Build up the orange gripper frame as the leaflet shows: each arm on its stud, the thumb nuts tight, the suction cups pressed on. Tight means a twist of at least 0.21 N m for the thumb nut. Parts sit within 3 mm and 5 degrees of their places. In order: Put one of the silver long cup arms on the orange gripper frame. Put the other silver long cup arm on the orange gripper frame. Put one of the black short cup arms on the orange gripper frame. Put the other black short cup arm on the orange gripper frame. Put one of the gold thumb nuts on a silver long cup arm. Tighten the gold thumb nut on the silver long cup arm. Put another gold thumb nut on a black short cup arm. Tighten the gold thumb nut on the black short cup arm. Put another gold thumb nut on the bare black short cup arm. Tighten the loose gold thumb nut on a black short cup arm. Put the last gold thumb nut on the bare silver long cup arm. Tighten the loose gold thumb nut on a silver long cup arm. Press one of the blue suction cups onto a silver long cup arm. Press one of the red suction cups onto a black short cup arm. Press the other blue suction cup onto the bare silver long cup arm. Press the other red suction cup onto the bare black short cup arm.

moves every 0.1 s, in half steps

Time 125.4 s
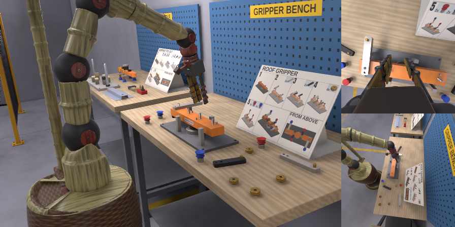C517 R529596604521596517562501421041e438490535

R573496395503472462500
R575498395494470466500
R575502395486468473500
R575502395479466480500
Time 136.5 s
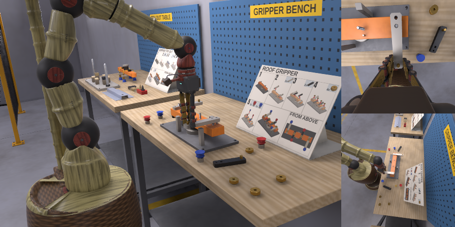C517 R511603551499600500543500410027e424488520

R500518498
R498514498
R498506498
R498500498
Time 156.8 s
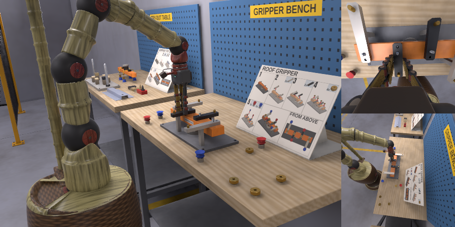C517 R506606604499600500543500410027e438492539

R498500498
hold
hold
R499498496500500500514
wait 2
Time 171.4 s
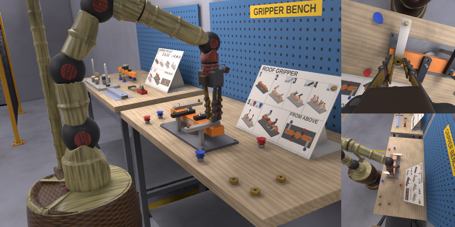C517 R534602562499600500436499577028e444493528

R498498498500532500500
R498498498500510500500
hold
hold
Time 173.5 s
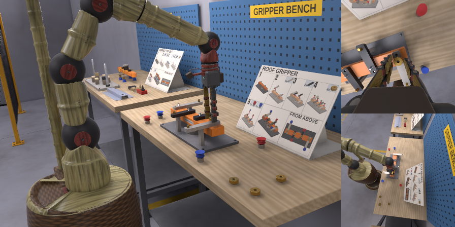C517 R534602562499600500516500401036e444493528

R498498498500384500500
R500498498500384500500
R498498498500386500500
R498496498500386500500
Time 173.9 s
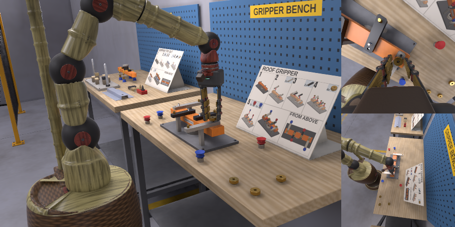C517 R534602562499600500591501459036e444493528

R498496498500386500500
R498496498500386500500
R498498498500384500500
R500498500502384500500
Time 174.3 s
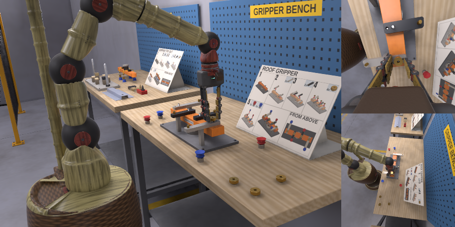C517 R534602562500600500590500544036e444493528

R500496500502386500500
R498496498500392500478
R498496498500428500500
R498498498500468500500
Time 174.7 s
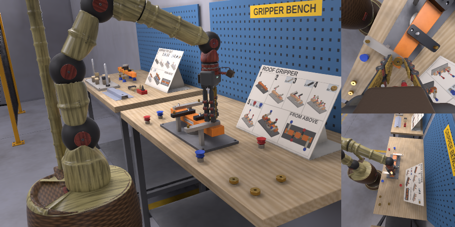C517 R534602562499600500545500589036e444493528

R498498498500490498500
hold
hold
hold
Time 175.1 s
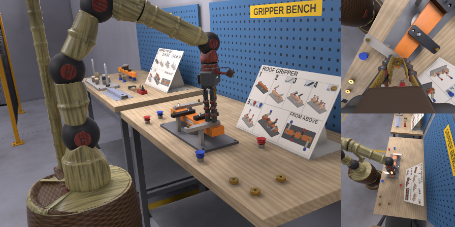C517 R534602562500600500543500590028e443493528

hold
hold
R498496498500548500500
R498496498500596500500
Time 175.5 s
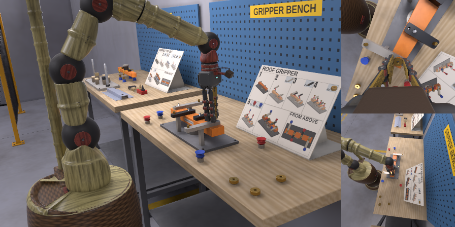C517 R534602562500600500556500583028e443492528

R498496498500614500500
R498496498502616500500
R496496497502616500500
R496496497500614500500
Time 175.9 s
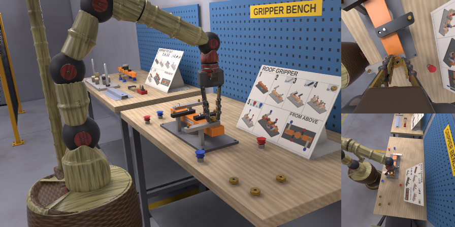C517 R534602562500600500600500500028e444493528

R496496497500614500500
R496496497500616500500
R496496497500616500500
R496496497500614500500
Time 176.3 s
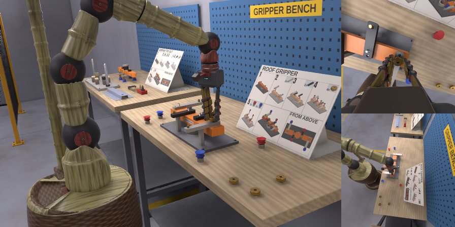C517 R534602562500600500564500423028e444493528

R496496497500614500500
R496496497500614500500
R496496499500616500500
R498496500500616500500
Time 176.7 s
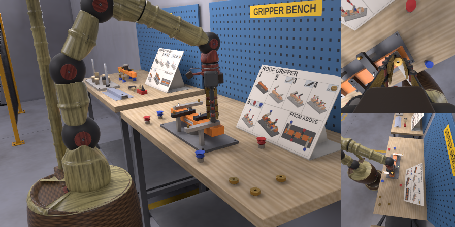C517 R534602562500600500483500402028e444493528

R498496500500614500500
R498496500500614500500
R498496500500616500500
R498496500500616500500
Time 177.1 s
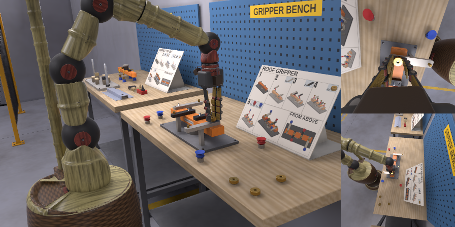C517 R534602562499600500413499450028e444493528

R498496500500616500500
R498496498500614500500
R498496498500614500500
R498496498500616500500
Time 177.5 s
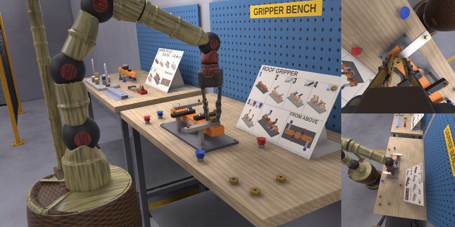C517 R534602562499600501406499534028e444493528

R498496498500616500500
R498496498500608500510
R498496498500572500508
R498496498500532500500
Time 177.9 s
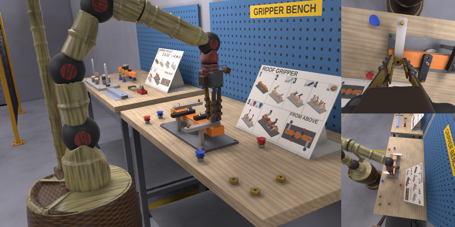C517 R534602562499600501446499584028e444493528

R498496498500510500500
hold
hold
hold
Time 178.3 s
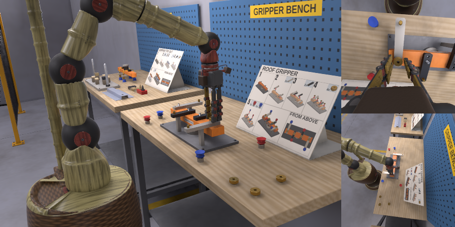C517 R534602562500600501448499585036e444493528

hold
hold
hold
R498498498500452500500
R498498498500404500500
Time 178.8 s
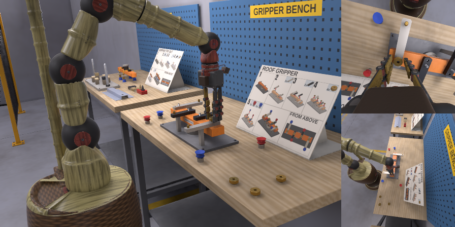C517 R534602562499600500428499570036e444493528

R498496498500386500500
R498496498500384500500
R498496498500384500500
R498498498500386500500
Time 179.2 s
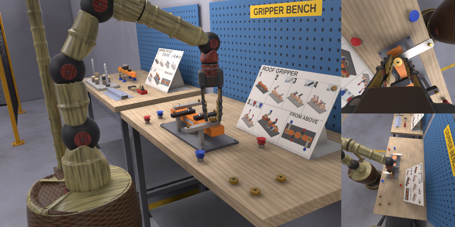C517 R534602562499600500400499501036e444493528

R498498498500386500500
R498496498502384500500
R500496498502384500500
R500496498500386500500
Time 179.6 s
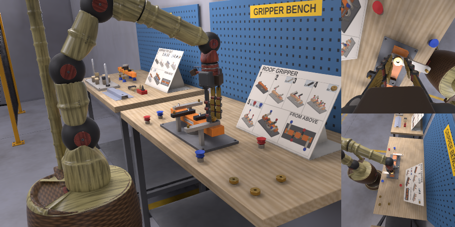C517 R534602562499600501444500417036e444493528

R498498498500386500500
R498498500500386500500
R498498498500386500500
R498496498500384500500
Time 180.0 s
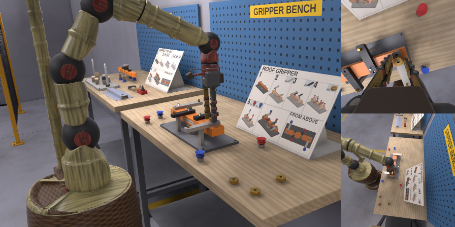C517 R534602562499600500527500404036e444493528

R498496498500384500500
R498496498500386500500
R498498498500386500500
R500498498500386500500
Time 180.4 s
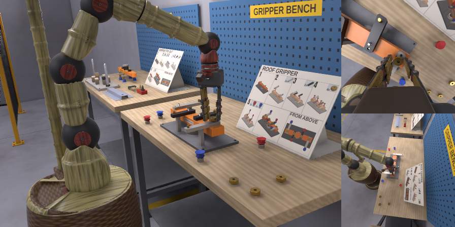C517 R534602562499600500591501459036e444493528

R500498498500386500500
R498496498502384500500
R498496498502384500500
R498496498500386498500
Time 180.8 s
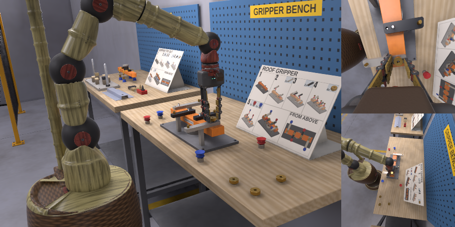C517 R534602562499600501590500543036e444493528

R498498498500386498500
R498498500500392500478
R498496498500428500500
R498496498500468500500
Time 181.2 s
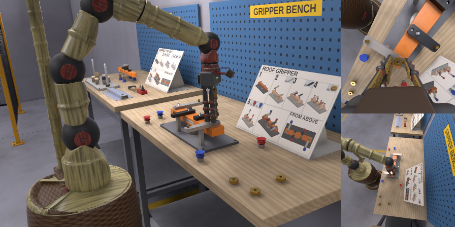C517 R534602562500600500547500588036e444493528

R498496498500490500500
hold
hold
hold
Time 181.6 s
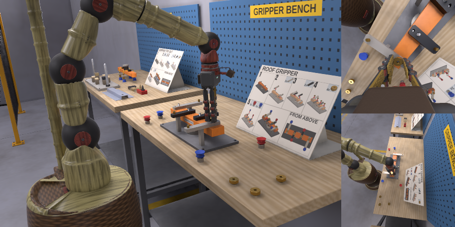C517 R534602562500600500543500590028e444493528

hold
hold
R498498498500548500500
R498498498500596500500
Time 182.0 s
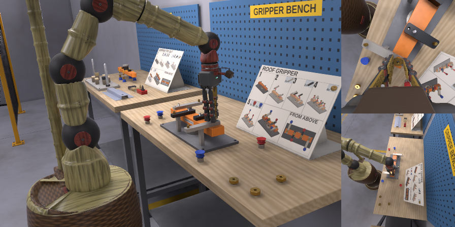C517 R534602562500600500564500576028e444493528

R499498496500614500500
R499498496500614500500
R498498498500614500500
R496498497500616500500
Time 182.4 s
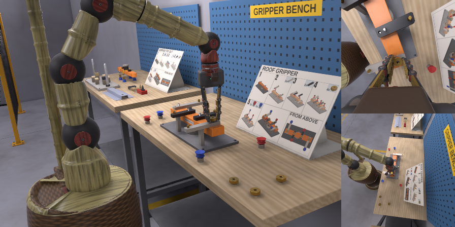C517 R534602562500600500600500500028e444493528

R496498497500616500500
R496498497500614500500
R496498497500614500500
R496498497500616500500
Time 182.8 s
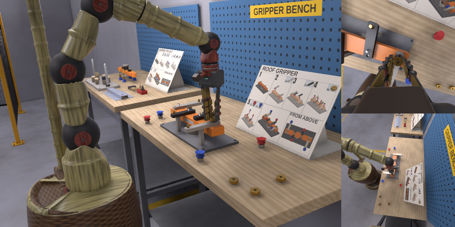C517 R534602562500600500565500424028e444493528

R496498497500616500500
R496498497500616500500
R496498497500614500500
R496498499500614500500
